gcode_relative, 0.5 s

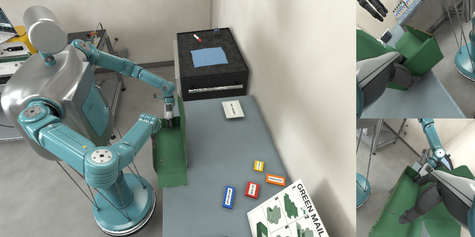R 384 -72 167, 1 -3 -100, 12 99 -3, 96, tips 15 -12 123, 21 105 124, 5 107 125. L 429 146 17, -1 0 -100, -2 100 0, 5, tips 16 -43 123, 21 -63 124, 4 -63 124. Base. Camera 542 -791 988, -5 71 -70, 100 -3 -9

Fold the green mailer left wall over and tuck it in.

T1 G91 G1 X37.2 Y-115.1 Z4.5 A0.7 B0.5 C-9.0 S95.5
T2 G91 G1 X2.5 Y-0.7 Z0.1 A-0.2 B-0.2 C-1.3 S0.0
